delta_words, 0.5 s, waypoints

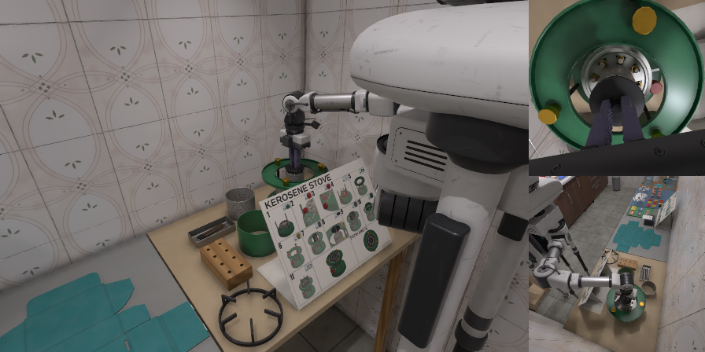R 90 461 994, 0 100 0, 60 0 -80, 13. Base. Camera 671, -2 45 89, 100 5 0

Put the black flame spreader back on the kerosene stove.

R down 9 away 1 close 4
